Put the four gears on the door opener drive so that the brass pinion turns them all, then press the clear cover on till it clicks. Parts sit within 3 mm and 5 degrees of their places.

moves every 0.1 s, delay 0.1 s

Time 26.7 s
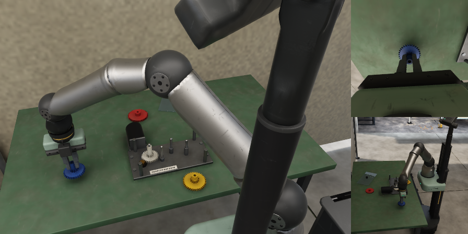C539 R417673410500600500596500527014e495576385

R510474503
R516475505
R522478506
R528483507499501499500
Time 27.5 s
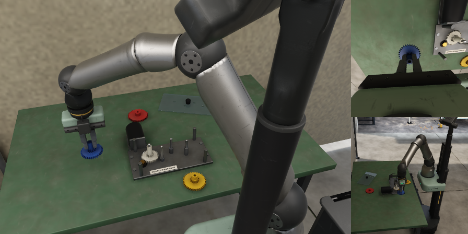C539 R435657415500600500597500526014e511563382

R536500509
R536499509
R536499508
R535498507
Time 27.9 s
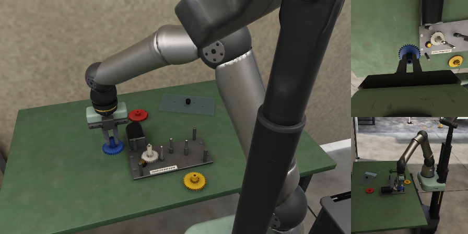C539 R451656419500600500597500525014e521557380

R534498507500501500500
R533499508
R532499507
R530499507
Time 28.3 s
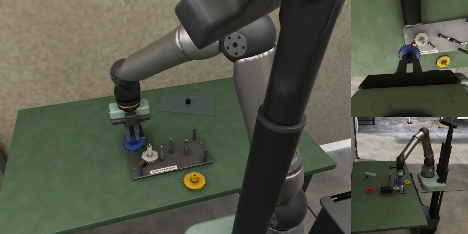C539 R466656422500600500597500524014e531553377

R529499507
R527500507
R524501506500501500500
R520504505
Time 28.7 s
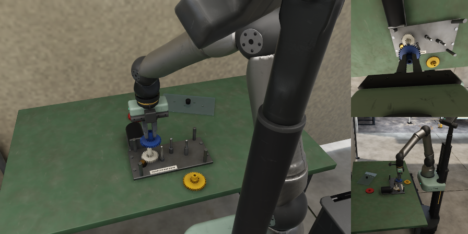C539 R479655426500600500597500524014e537551374

R515509504
R509512502500500499500
R504512500
R501507500
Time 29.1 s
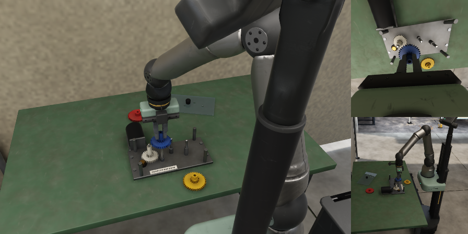C539 R486659427500600500597500523014e539550374

hold
R500500500
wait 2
R500501501
R499503502500500501500
R499503502
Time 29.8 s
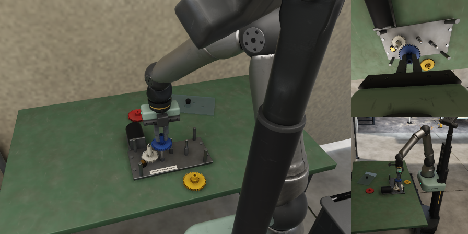C539 R486661427500600500597500523014e538551375

R500503500
R500503500
R500503500
R500503500
